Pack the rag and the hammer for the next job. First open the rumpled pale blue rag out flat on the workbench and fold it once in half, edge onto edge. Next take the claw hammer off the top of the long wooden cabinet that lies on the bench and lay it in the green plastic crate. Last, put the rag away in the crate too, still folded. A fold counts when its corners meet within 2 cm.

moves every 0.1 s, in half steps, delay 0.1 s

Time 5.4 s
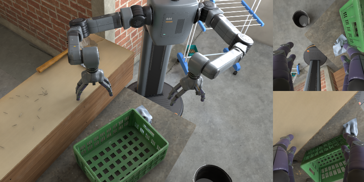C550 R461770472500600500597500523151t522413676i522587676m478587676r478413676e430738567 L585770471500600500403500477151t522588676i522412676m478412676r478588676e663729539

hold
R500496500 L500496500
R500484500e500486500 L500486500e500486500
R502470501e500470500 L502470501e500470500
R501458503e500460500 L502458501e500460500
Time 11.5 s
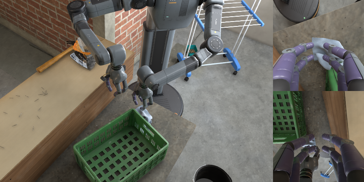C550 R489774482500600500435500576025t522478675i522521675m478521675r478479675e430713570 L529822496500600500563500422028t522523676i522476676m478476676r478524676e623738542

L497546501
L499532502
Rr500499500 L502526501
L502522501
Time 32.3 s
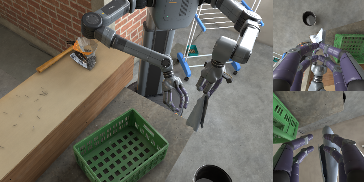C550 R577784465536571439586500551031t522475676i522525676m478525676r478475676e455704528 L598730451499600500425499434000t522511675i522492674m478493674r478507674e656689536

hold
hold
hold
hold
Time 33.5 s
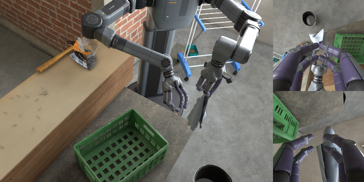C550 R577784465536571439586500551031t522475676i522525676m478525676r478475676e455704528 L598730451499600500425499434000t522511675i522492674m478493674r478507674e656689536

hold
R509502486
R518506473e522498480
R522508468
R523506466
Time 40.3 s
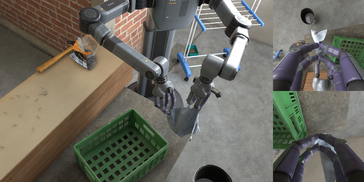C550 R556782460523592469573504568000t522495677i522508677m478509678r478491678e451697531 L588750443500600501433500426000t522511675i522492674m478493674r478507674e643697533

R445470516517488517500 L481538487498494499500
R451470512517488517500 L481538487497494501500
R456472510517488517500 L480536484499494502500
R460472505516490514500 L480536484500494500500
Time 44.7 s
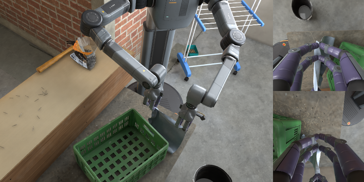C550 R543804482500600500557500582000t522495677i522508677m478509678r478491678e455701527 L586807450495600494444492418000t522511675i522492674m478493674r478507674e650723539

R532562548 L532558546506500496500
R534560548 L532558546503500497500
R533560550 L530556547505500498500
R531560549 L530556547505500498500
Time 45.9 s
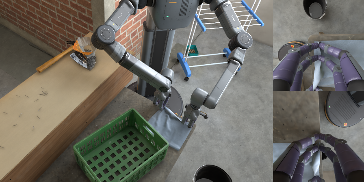C550 R560834508500600500557500582000t522495677i522508677m478509677r478491678e470714519 L603835474499600499444499417000t522510675i522493674m478493674r478507674e668734551

L503508503
hold
hold
hold
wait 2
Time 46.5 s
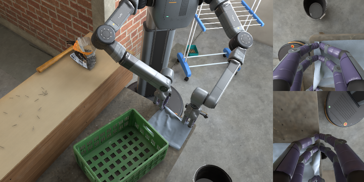C550 R561834508500600499557500582000t522495677i522508677m478509677r478491678e470714519 L603835474499600499444499417000t522510675i522492674m478493674r478507674e668734551

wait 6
R503504503t500513493i500479489m500478489r500522489 L504508506t500491496i500513494m500512494r500488494
R505504508t500507496i500487494m500486494r500514494 L509508510t500497499i500505498m500504498r500496498
R507502511t500493499i500504498m500503498r500497498 L510508512t500508501i500490501m500490501r500511501
R507502511t500497499i500501498m500500498r500500498 L510508512t500505501i500491502m500491502r500509502
R507502511t500491499i500509499m500509498r500492498 L510506512t500514501i500481502m500484502r500518502
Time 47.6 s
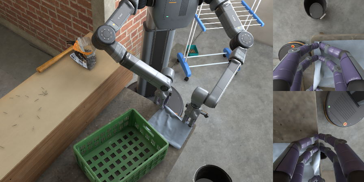C550 R561834509500600499557500582000t522492676i522508677m478509677r478490677e471714519 L604835476499600499444499417001t522512675i522492674m478491674r478509674e670734552

R507498509t500496500i500505500m500505499r500494499 L509504512t500509502i500487502m500490502r500513502
R505484508t500489501i500512501m500511501r500487500 L507492511t500516501i500480501m500487501r500520501
R505468504t500485501i500516501m500515501r500484501 L504474508t500515500i500485500m500491500r500519500
R503454499t500486500i500514500r500487501 L504456501t500508500i500494500r500510500
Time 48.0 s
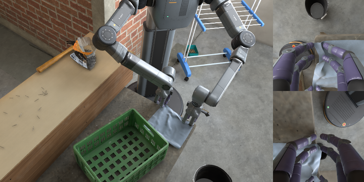C550 R563832512500600500557500582017t522481676i522518676m478518676r478481675e471714518 L606833478499600500444500417038t522529676i522471676m478474676r478529676e673733554

R500448494500498500500t500499500i500502500m500502500r500499501 L501446498500498500500t500498500i500502500m500498500r500498500
R497450478500486500500t500498500i500503500m500503500r500498500 L499448497500486500500t500495500r500494500
R496452463500472500500t500499500i500501500m500501500r500500499 L499456496500472500500i500503500m500501500r500497500
R496452452500466500500t500498500r500498500e496472499 L500462494502468501500t500498499i500502499m500503499r500499499
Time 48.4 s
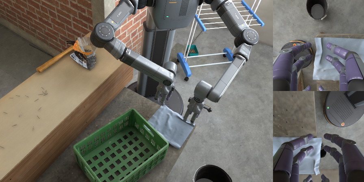C550 R563822509500600500553500585033t522474676i522526676m478526676r478474676e468710519 L606823478499600499447499415042t522531676i522470676m478470676r478532676e676730554

R496452447502466501500m500500499r500501500e497468497 L500460489502466501500t500495499i500507499m500509498r500494499
R496454447502468501500t500501500m500499500r500501500e494476500 L498460489503466499500t500499500i500501500m500502500r500499500
R495454449500468500500t500502500i500499500m500499500e496480501 L497460490501466498500t500496499i500506499m500506499r500494499
R495456449500466500500t500501500 L496460492500466500500t500500501i500499501m500497501r500499501
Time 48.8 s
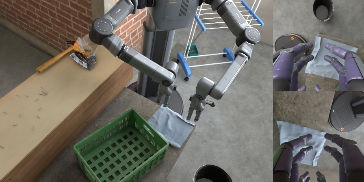C550 R562811497500600500527500596036t522472676i522528676m478527676r478473676e466703519 L606814476499600500474500403034t522527675i522474675m478476675r478528675e676727553

R494460451499468502500 L498464493500470500500t500498499i500504499m500503499r500496499
R498476470500480500500i500499500 L499478496500482500500t500501501i500498501m500497501r500500501
R502490490
L500500500m500497501
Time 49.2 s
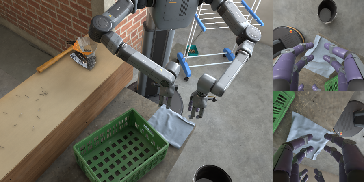C550 R561804489500600501508499600034t522473676i522527676m478527676r478473676e466701519 L605808474499600500492500400032t522526676i522475675m478476675r478526675e677725552

R499500502
hold
hold
hold
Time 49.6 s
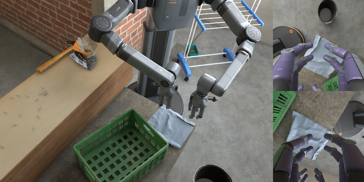C550 R561804489500600500509500600034t522473676i522527676m478527676r478473676e466701519 L605808474499600500491500400034t522527676i522474676m478474676r478526676e676725552

L497500501
hold
hold
hold
R511504470500484500500 L503504499500484500500
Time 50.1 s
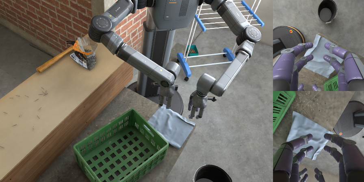C550 R561804489500600500509500600034t522473676i522527676m478527676r478473676e466701519 L605808474499600500491500400034t522527676i522474676m478474676r478526676e676725552

R522508440500470500500 L503508499500468500500
R528510429500464500500 L503510499502464501500
R525510430498464499500 L503510497502464501500
R523508432498464499500 L503508499500464500500
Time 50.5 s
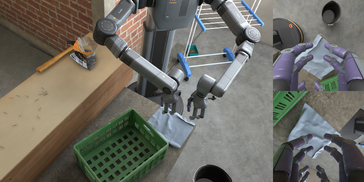C550 R566806475500600501484499599034t522473676i522527676m478527676r478473676e475703514 L605809474499600500517501401034t522527676i522474676m478474676r478526676e676727552

R523506432498464499500 L502508501498464499500
R526508433498464499500 L501510498500464500500
R528514436498464499500t500501500i500499500m500499500 L499512496500464500500t500499500i500501500
R527518444498464499500r500501500 L498514495500464500500
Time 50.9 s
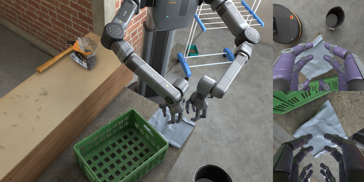C550 R570807462500600501460499592034t522473676i522527676m478527676r478473676e483705511 L605811474499600500540500408034t522527676i522474676m478474676r478526676e675728553

R526520452498466499500r500501500 L498516495500466500500m500501500r500499500
R526522458498468499500t500504499i500494499m500495499r500505499 L496518494500468500500t500496498i500506498m500506498r500494498
R526524463498468499500t500502500i500498500m500497500r500503500 L495520496500468500500t500498500i500502500m500502500r500498500
R526524463496468499500t500504499i500495499m500495499r500505499 L496522494500468500500t500496499i500505499m500505499r500495499
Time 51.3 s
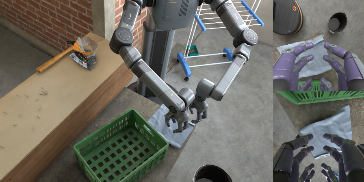C550 R576813450500600501436499576027t522477676i522523676m478523675r478476675e497711508 L605816472499600500565500424027t522524675i522478675m478477675r478523675e673731552

R528528463496466499500t500501500i500500501m500499500r500501500 L496524492500468500500t500499501i500500501m500500501r500500501
R528528463498466499500t500503499i500496499m500497499r500503499 L495524492500466500500t500498499i500504499m500504499r500496499
R526526465498470499500t500499501i500501501m500501501r500500501 L494522494500468500500t500501501i500499501m500499501r500501501
R514516478498482499500i500501500 L497512497500482500500
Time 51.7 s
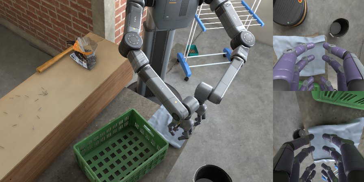C550 R582819441500600501419499558023t522479675i522521675m478521675r478479675e509716507 L604821470499600500582501443023t522522675i522480675m478479675r478521675e670733552

Rr500499501 L498502499t500501501
Lm500499500
Li500499500
hold
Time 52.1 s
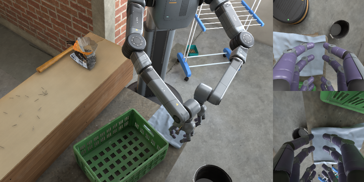C550 R583819441500600500417500556026t522477676i522522676m478523676r478478676e510716507 L603821470499600500583501444026t522523676i522478676m478478676r478522676e669734551

hold
R504532501 L495526485499500497500
R504560501 L488550474
R503560503 L488550479
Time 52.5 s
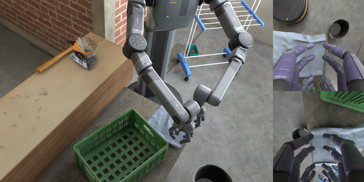C550 R583826441500600501417500556026t522477676i522522676m478523676r478478676e513720508 L602827468500600500583500444026t522523676i522477676m478477676r478522676e665735550

R501540498 L496536488
R502530501 L500528500
R501526503 L501526503
R500514500 L500516500
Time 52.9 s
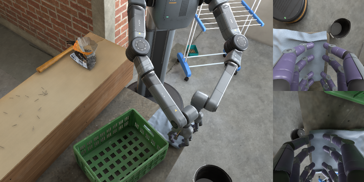C550 R583834441500600501417500556026t522477676i522522676m478523676r478478676e516724510 L602834466500600500583500444026t522523676i522477676m478477676r478522676e661738549

hold
hold
Rt500500499
hold
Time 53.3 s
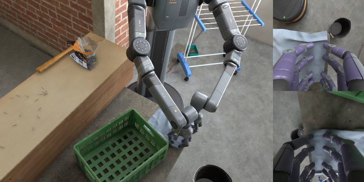C550 R583834441500600500417500556026t522477676i522522676m478523676r478478676e516724510 L602834466500600500583499444026t522523676i522478676m478477676r478522676e661738549

hold
R500504500 L500504500
R500506500t500503501i500497500m500497500r500503500 Lt500496500i500503500m500503500r500497500
R499508502t500502500i500496499m500495499r500505499 L499506502t500495498i500507498m500507498r500493498
Rt500507498i500488496m500488496r500512496 Lt500490496i500514495m500514495r500486495
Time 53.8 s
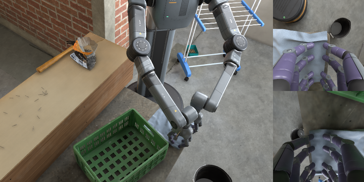C550 R584834440500600500417500556023t522479676i522521676m478522676r478479676e516725510 L602834466500600499583499444023t522521676i522479676m478479676r478521676e661738549

Rt500512495i500482493m500481493r500518493 L500506500t500488495i500518493m500518493r500482493
R498508499i500484494r500516494 L501506498t500492497i500512495m500512495r500487495
Rt500506498i500491497r500509497 Lt500497500i500505499m500505499r500495499
R499504502t500501501i500498500m500496499r500504499 L500504500t500501502i500499502m500502501r500498501
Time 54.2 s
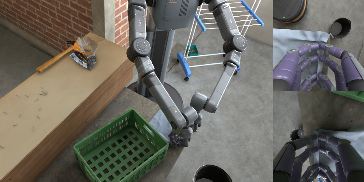C550 R583835440500600500417500556001t522488672i522508671m478510672r478491672e517725510 L602835466500600500583499444000t522511672i522493671m478490672r478509672e660738549

R499506502t500499502i500501502m500499501r500501501 L500506500t500502502i500497502m500499501r500501501
Rt500498502i500503502m500501501r500499501 L500508500i500496502m500499501r500501501
Ri500503502m500501501r500498501 Lt500503502i500496502m500498501r500502501
R497510501t500499501i500501501m500499500r500500501 Lt500502502i500499501m500499501r500501501
Rt500501500i500497499m500496499r500504499 Lt500500501i500501500m500502500r500499500
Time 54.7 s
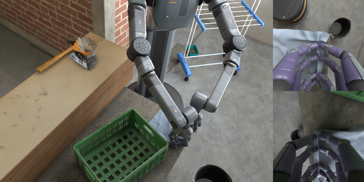C550 R584835440500600499417501556003t522488673i522510673m478510673r478490673e517725510 L602835466501600499583499444002t522511673i522490673m478489673r478510673e660738549

R497508501t500502500i500494498m500494498r500506498 Lt500499500i500504499m500504499r500496499
Rt500506498i500489495m500488495r500511495 Lt500495498i500509496m500510496r500491496
Rt500507498i500489496m500488495r500512495 L500508500t500493497i500511495m500512495r500488495
Li500510496r500488495
Ri500489495m500487495 Lt500494498
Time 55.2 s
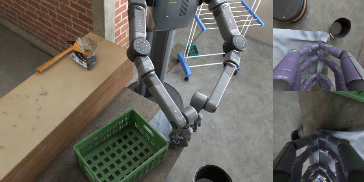C550 R584835440501600499417501556000t522489673i522508673m478509674r478491673e517725510 L602835466500600499583499444000t522508673i522494672m478491673r478509673e660738549

R497510501t500507498r500513495 Lm500512495
Ri500488495 Li500509496r500488495
hold
R497510501t500508497m500486494 Lt500494498i500510496r500487495
Rr500514494
hold
Lt500493498m500513495
L501502498t500494498i500509496m500512495r500489495
L500500500t500497499i500506498m500509497r500492497
L500500500i500504499m500507498r500493498
L497498501t500499500i500502500m500505499r500496499
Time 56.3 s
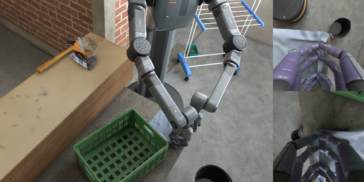C550 R584835440501600499417501556000t522489673i522509674m478510674r478491674e517725510 L602835466500600500583499444000t522508674i522494673m478491674r478509674e660738549

L494498500t500503501i500496501m500499500r500501500
L492500499502498501500t500511502i500487502m500490501r500510501
L492500497t500511502i500487502m500488502r500512502
L494502498
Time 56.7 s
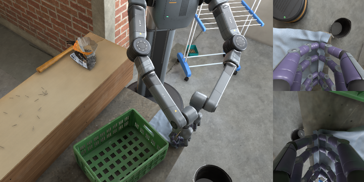C550 R584835440500600499417501556000t522489673i522509674m478510674r478491674e517725510 L600834466500600500583500445010t522515675i522486675m478486675r478514675e659738549

L498504499m500496501r500504501
L500506500r500502500
Lt500501500
Lm500498500
Lt499502500
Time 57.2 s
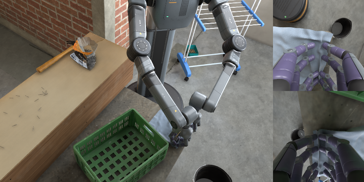C550 R584835440501600499417501556000t522489673i522509674m478510674r478491674e517725510 L600834466500600500583500445021t522520676i522480676m478480676r478520676e659738549

Lt499503500i500498500m500497500r500502500
L503502499
L505500498t500505501i500495501m500495501r500505501
L504500495m500495501r500505501
L502502494t501502500i500498500m500498500r500503500
